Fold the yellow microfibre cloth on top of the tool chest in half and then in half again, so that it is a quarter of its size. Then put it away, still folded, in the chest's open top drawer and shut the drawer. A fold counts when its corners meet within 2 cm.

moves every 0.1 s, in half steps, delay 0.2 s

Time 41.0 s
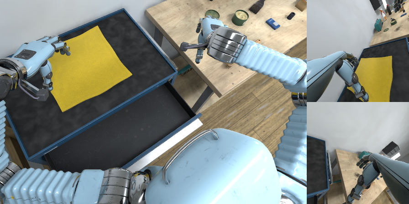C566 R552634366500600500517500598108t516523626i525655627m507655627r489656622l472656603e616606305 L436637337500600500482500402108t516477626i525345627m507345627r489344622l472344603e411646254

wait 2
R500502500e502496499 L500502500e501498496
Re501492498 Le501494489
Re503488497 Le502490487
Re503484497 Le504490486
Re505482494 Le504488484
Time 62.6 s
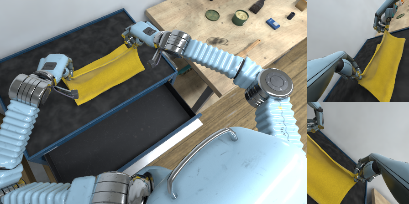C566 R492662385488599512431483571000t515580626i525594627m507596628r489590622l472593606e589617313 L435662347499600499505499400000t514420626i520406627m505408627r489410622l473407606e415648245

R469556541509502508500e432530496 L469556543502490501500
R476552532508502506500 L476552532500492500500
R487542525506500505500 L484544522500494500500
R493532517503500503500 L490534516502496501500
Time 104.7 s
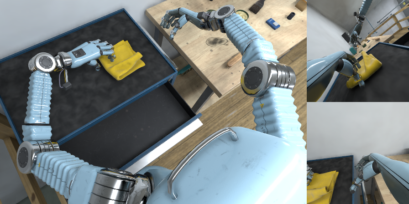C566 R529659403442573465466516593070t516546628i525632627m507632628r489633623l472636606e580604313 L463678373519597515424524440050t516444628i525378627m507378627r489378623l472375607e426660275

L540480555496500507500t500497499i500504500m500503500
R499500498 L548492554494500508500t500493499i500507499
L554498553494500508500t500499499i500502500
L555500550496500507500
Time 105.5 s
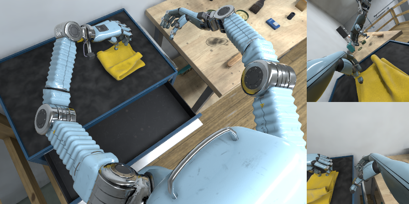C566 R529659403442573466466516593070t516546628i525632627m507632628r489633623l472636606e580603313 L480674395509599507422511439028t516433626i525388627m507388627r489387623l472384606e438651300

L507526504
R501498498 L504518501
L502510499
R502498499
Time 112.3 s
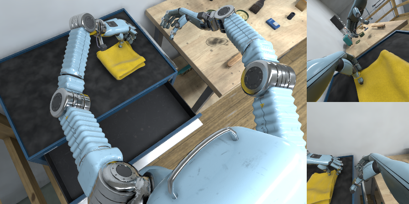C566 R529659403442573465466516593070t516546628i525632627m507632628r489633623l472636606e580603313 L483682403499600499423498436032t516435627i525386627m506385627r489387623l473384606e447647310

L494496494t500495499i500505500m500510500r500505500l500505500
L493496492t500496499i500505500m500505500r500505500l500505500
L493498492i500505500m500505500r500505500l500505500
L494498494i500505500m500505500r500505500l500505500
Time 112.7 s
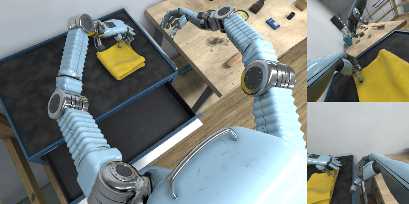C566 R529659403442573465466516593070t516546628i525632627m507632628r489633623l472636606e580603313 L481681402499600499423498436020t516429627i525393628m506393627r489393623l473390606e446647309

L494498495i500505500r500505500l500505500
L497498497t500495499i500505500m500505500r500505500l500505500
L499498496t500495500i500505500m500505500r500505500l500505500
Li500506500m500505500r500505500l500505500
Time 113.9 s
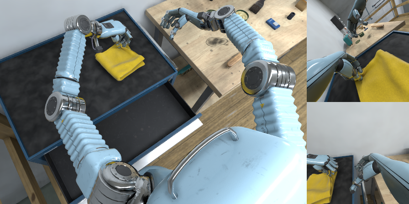C566 R529659403442573465466516593070t516546628i525632627m507632628r489633623l472636606e580603313 L479681401499600499423498436000t516424627i525408628m507407627r489409623l473407606e444648307

hold
hold
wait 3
L500490500
L502478499
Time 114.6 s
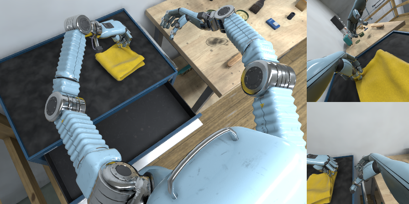C566 R529659403442573465466516593070t516546628i525632627m507632628r489633623l472636606e580603313 L479681401499600499423498436000t516421626i526408627m506406628r489410623l473407606e444648307

L505472503
L508470506
L510476505
L512484505
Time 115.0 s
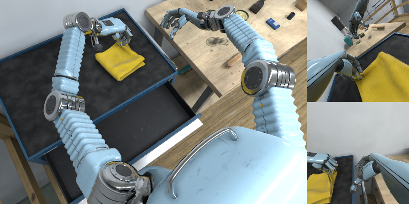C566 R529659403442573465466516593070t516546628i525632627m507632628r489633623l472636606e580603313 L480677401499600499423498436000t516421626i526408627m506406628r489410623l473407606e444646308

L507490504
L502496501
hold
hold
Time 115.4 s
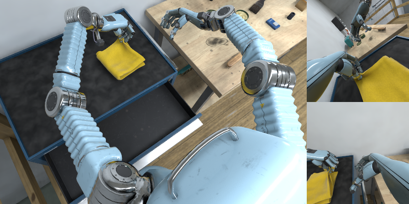C566 R529659403442573465466516593070t516546628i525632627m507632628r489633623l472636606e580603313 L482674402499600499423498436000t516421626i526408627m506406628r489410623l473407606e445644310

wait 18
L504494501
L509490503
L514498504
L516508504
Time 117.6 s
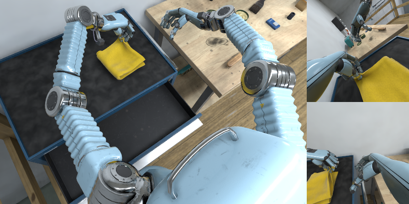C566 R529659403442573465466516593070t516546628i525632627m507632628r489633623l472636606e580603313 L482673403499600499423498436000t516421626i526408627m506406628r489410623l473407606e445644310

L512516505
L507520504
L504520501
L502516499
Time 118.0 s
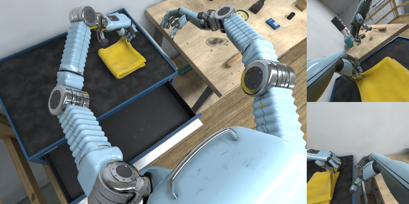C566 R529659403442573465466516593070t516546628i525632627m507632628r489633623l472636606e580603313 L485675404499600499423498436000t516421626i526408627m506406628r489410623l473407606e447644311

L502508499
hold
hold
L500498500
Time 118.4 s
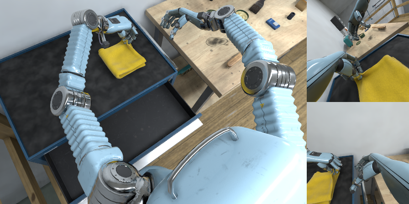C566 R529659403442573465466516593070t516546628i525632627m507632628r489633623l472636606e580603313 L485678404499600499423498436000t516421626i526408627m506406628r489410623l473407606e448646311

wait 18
L505498503i496514495
L510498505t502483493i497509497m500505498r500498500l500497500
L512496507t501496499i500492500m500490500r499485500l498485501
L511494507t500503501i499493500m500494500r500490500l500490500
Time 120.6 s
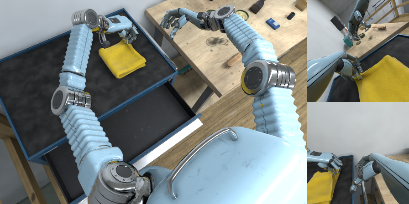C566 R529659403442573465466516593070t516546628i525632627m507632628r489633623l472636606e580603313 L486678405499600499423498436000t516421626i527409627m506406628r489410623l473407606e448646311

L508486506t501510502i500481500m500484500r500487500l499483500
L505478503t500511502i498492500m500496500r500498500l501498499
L497474497t500509501i498486500m500488500r500488500l500489500
L492476494t500516500i499485500m500485500r500486500l501487499
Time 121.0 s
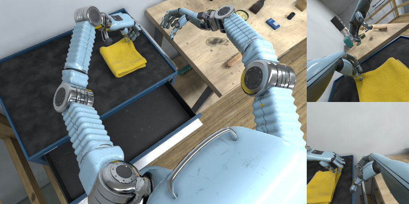C566 R529659404442573465466516593070t516546628i525632627m507632628r489633623l472636606e580603313 L488676406499600499423498436016t516426628i526394628m507393628r489395623l472390607e450645313

L494484495r500486500
Lt500510499r500490499l500491500
Lt499510500
Lt500499499
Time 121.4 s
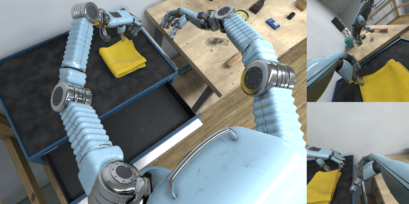C566 R529659403442573465466516593070t516546628i525632627m507632628r489633623l472636606e580603313 L487672405499600499423498436047t516441629i525378628m507378628r489381623l473377606e449643313

Lt501498498
hold
Rt500502500i500498500m500498500r500498500l500497500 Lt500502499i500502500m500502500r500503500l500502500
R494500494503500497500t500512500i500488500m500488500r500488500l500487500 L502500501501500498500t500490499i500512500m500512500r500512500l500512500
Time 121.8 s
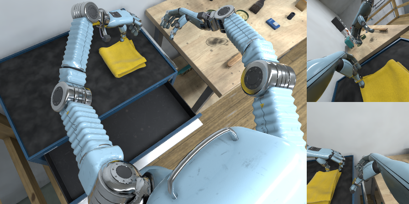C566 R529659403442573465466516593070t516546628i525632627m507632628r489633623l472636606e580603313 L487672405499600499423498436051t516445628i525378628m507377628r489377622l472374606e449643313

R485502484508496491500e506464494 L503500503503500495500t500488499r500512500
R473504475514492485500t500512500i500488500m500488500r500488500l500488500e506454492 L506502506503500491500t500488499i500505500m500505500r500505500l500504500
R463506467520490477500t500502500i500498500m500499500r500494500l500495500 L510504512505502488500t500496500i500504500m500504500r500503500l500503500
R459508462523488474500i500499500m500499500r500499500l500498500 L510506514506502486500t500499500
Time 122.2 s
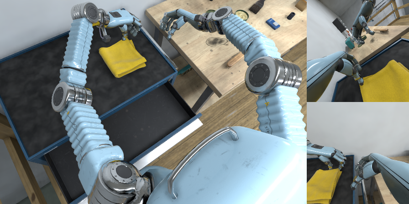C566 R527659401446577468465514593048t516556628i525621627m507621628r489621623l472623606e581600312 L488672406502600500423501436031t516435627i525388628m507388628r489388622l472385606e449643313

R457508461523486474500t500503499i500497500m500497499r500498500l500499500 L510504514508502485500t500498499i500505499m500504499
R458510458521486475500 L510506512507502488500i500501500m500501500
R459510460521488475500m500497500 L510504514506502486500t500499500
R459508462521488475500t500505500i500496500m500498500 L509504514506500486500
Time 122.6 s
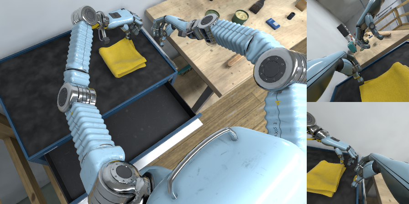C566 R519662394464591478458505591041t516559627i525617628m507617627r489617623l472619606e579588309 L491673409513599504423513438024t516432626i525392627m507391627r489389622l472387606e452645314

R459508460521486475500t500501500i500500499m500500501 L508506512506500486500
R462512464521486475500i500501500 L507512510505502488500
R466516471521488475500m500501500 L507520510504502493500
R470528476516492483500e482508501 L506528506503500495500
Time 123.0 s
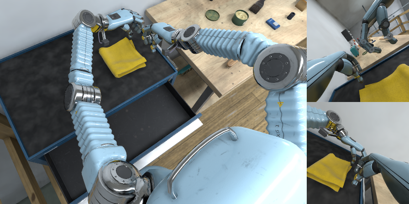C566 R510665386485599493450499587035t517564627i525614627m507615628r489616623l472619606e574581306 L493674413524597508424524439024t516431627i525391628m507391628r489389622l472387606e456646316

R469542480508496491500e498532513 L502528501
R477548486503498495500e503542518 L499524498
R486540494501498498500e507540517 L498518499
R491528497e506532513 L498512499
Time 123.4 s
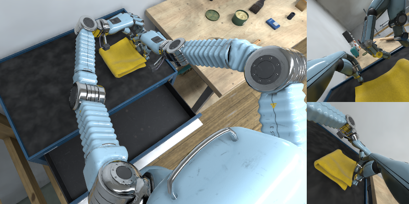C566 R504672382497600502445496584036t517563627i525615627m507616627r489616623l472619606e570582306 L494680414527596510425527440024t516431627i525391628m507391628r489389622l472387606e459647317

R493524496500498500500e507526508 L499510498
R496514499 L499504498
hold
R501500498
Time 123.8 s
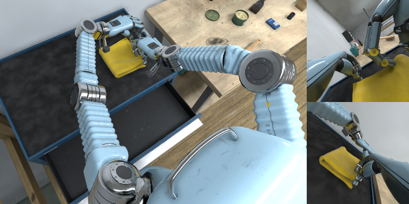C566 R502679381498600503444497583036t517563627i525615627m507616627r489616623l472619606e570590309 L493683414527596510425527440024t516431627i525391628m507391628r489389622l472387606e460648317

R501500498
hold
R499504498 L502502499
R496510495 L502504499t500500499
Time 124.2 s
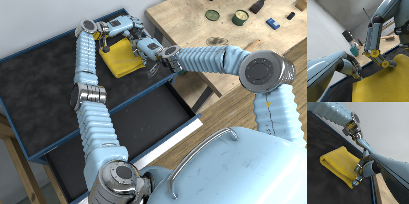C566 R502679381498600503444496583036t517563627i525615627m507616627r489616623l472619606e571591309 L493683414527596510425527440024t516431627i525391628m507391628r489389622l472387606e460648317

R496510495e508516506
R498508499t500502500i500498500m500498500r500498500l500497500e512518507
R501506502499500498500t500503500m500499500r500494500l500494500
R499502504t499500500m500499500r500499500l500498500
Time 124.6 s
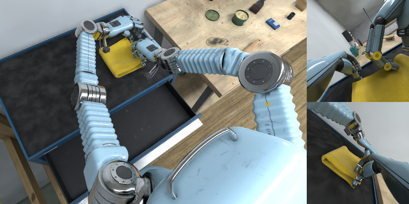C566 R501681380498600503444497583036t517563627i525615627m507616627r489616623l472619606e572593310 L493683414527596510425527440023t516431626i525391628m507391628r489389622l472387606e460648317

R495500504497500497500t500504499i500495500m500495500r500495500l500495500e478496496 Lt500501500
R495500506494500495500t500504500i500495500m500493500r500495500l500495500 L500502500
R495502506493500496500t500509500i500495500m500495500l500495500
R494500506493500496500t500506500i500495500m500495500r500495500l500496500 Lt500502501
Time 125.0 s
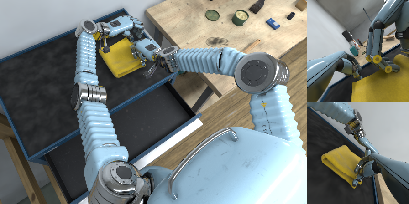C566 R501682381500600500444499583029t516566627i525611628m507612627r489611623l472613606e570593310 L493684414527596510425527440023t516430626i525391628m507391628r489389622l472387606e460648317

R494494508t500504499i500495500m500495500
R497492505502502499500i500496500e500500500 L499500498
Rt500504500i499496499r500496500l500496500e541512519 Lt500502500
R504500501500500500500t501511494i499491498m500496499l500496500e550518520
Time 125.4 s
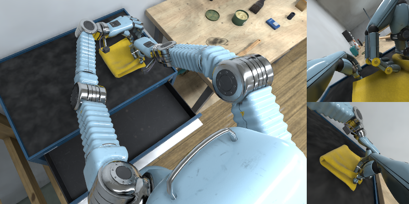C566 R499681382502600497444504583015t516573627i525605628m506605627r489605623l472608606e554589305 L493683414527596510425527440023t516431626i525391628m507391628r489389622l472387606e460648317

Rt501518492i498486497m500491498r500492500l501492500e553526522
Rt501514493e555536523
Rt500509497i499492499m500495499e552540520
Rt500504498i500495499m500497499l500499500e547544517
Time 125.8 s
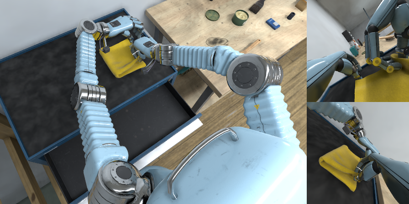C566 R499681383502600497444503583003t517581624i524600626m507601627r489599623l472601606e565593309 L493683414527596510425527440024t516432626i525391628m507391628r489389622l472387606e460648317

Rt500502500i500497500m500498500e544550514
Rt499501500e539552511
R501500502500500500500t500505498i499496498m499497499e523538506
R497500505498500499500t500507497i499495498l500499500 Lt499500500
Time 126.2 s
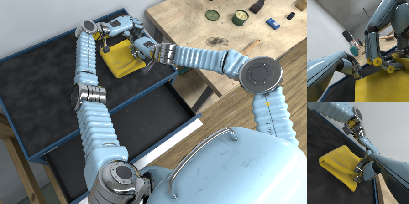C566 R499681383502600497444503583005t517579625i525600627m507601627r489596623l473599606e576602313 L493684414527596510425527440024t516432626i525391628m507391628r489389622l472387606e460648317

R495500506t501513494i499491497m499495498
R495498506t501518492i499488496m500493498
R497500505
hold
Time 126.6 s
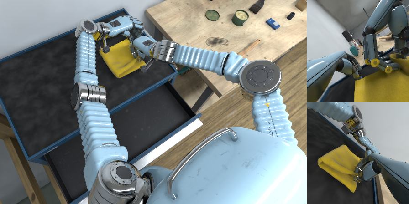C566 R499681384503600496444505583003t517580625i525599627m506601627r489596623l473598606e577607313 L493684414527596510425527440024t516431626i525391628m507391628r489389622l472387606e460648317

Ri498488496
Rt501517492
hold
Lt501500501
hold
Lt501500500
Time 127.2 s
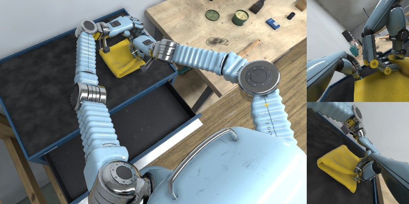C566 R499681384503600496444505583002t517581625i525599627m507601627r489596623l473598606e577608313 L493684414527596510425527440024t516431626i525391628m507391628r489389622l472387606e460648317

hold
R500500500
Lt500501500
R500496500
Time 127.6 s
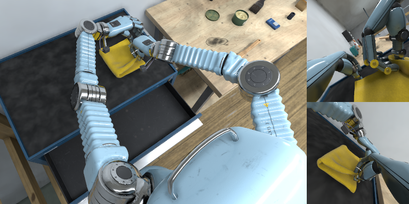C566 R499681384503600496445505583002t517581625i525599627m507601627r489596623l473598606e577608313 L493684414527596510425527440023t517431626i525391628m507391628r489389622l472387606e460648317

R501490498
R505486494
R508488491
R509494489 Lt499501500
R509498489
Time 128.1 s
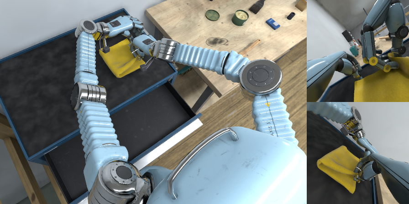C566 R499679384503600496445505583002t517581625i525599627m507601627r489596623l473598606e577606313 L493684414527596510425527440024t517431626i525391628m507391628r489389622l472387606e460648317

hold
R501500498
hold
hold
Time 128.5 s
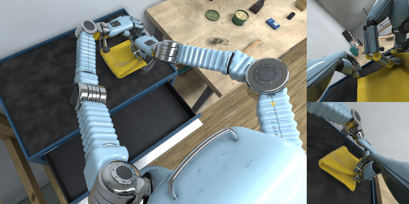C566 R501679382503600496445505583002t517581625i525599627m507601627r489596623l473598606e580604313 L493683414527596510425527440024t516431626i525391628m507391628r489389622l472387606e460648317

R502502499
R502506499t501516492
R503506497t500511495i498492498m500495499r500502500l500502500
R504502493t499500500i499503500m500503500r500510500l500510501
R507500488t499487502i500513501m500512500r500512500l500513501 Lt501500500
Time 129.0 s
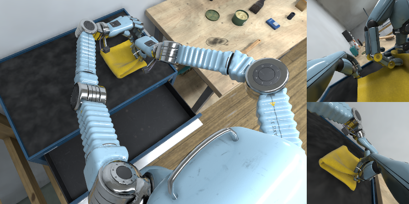C566 R501680382503600496445505583002t517581625i525599627m507601627r489596623l473598606e580605313 L493684414527596510425527440024t516431626i525391628m507391628r489389622l472387606e460648317

R510498486i500511501m500509500r500511499l500512500
R510496486t500478501i500520500m500518500r500517500l500516500
R509492487t500489501i500505500m500504500r500507500l500506499 L502500499
R507484489t500489501i500510499m500510500r500512500l500511499 L505496503t500501500
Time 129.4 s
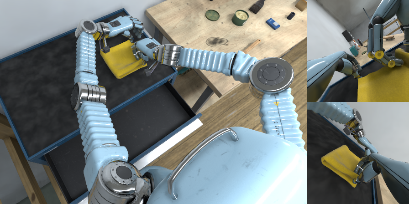C566 R502680379503600496444505583025t516570627i525611628m507611627r489610622l472613607e582604313 L493684414527596510425527440023t516431626i525391628m507391628r489389622l472387606e460648317

R504476493498500501500t499497501i500499500m499500500r500502500l500502499 L508488506t500508501i500493500m500493500r500494500l500494500
R510466499495502506500t500496499i500507500m500507500r500507500l500508500 L507472504t500519502i500484500m500484500r500485500l501489499
R519458507493506511500t501497498 L502458499l501489499
R532452515488510516500 L483450484501502502500t500509500l500491500
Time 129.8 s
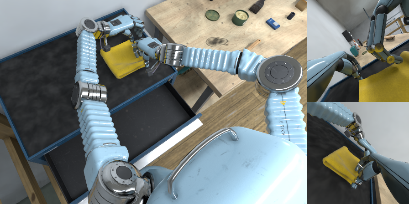C566 R504675377502600495445505583048t515556629i525620627m506620627r489621623l472623606e585601312 L494682414527596509425527440032t517436627i525387628m507387628r489386622l472383607e461647317

R541454523484514522500 L465450467503502503500t500501500
R542468529482514524500 L450464453503502503500t500498500
R540482529483514526500 L441480445503504503500e435514453
R542488533485516526500 L439488439503504503500
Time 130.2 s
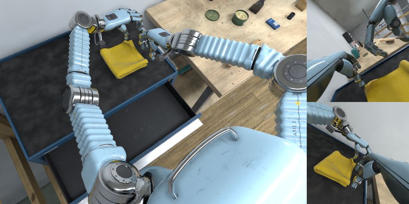C566 R510666381487598486451506587055t517554628i525625628m507625627r489625623l472628606e592598311 L489672410525596511423526441056t517448628i525375628m507375628r489375622l473372606e454647314

R542490533485516526500 L444494433503504503500
R543490533483516526500 L454496426501504504500
R545490532482516524500 L461502420501504504500
R545490532482514524500 L467508418
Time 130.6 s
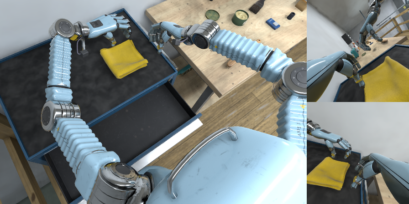C566 R518663388466591477460509591055t517554628i525625628m507625627r489625623l472628606e601605311 L476669396522597513421525444055t517447628i525375628m507375628r489375622l473372606e440651302

R543492531485514526500 L470516423501504502500
R535494527487514521500 L481528445
R530496522490510516500 L491538471
R520498517491508513500 L497538490
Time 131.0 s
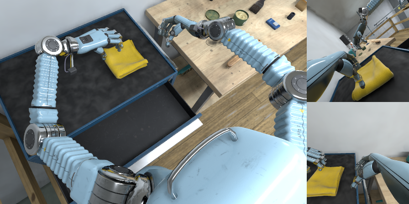C566 R527660395447579470468514594055t517554628i525625628m507625627r489625623l472628606e605613310 L469672379519597514420524446055t517447628i525375628m507375628r489375622l473372606e430656286

R514498510495506510500 L499528498
R507498504 L499514498
hold
L502500499
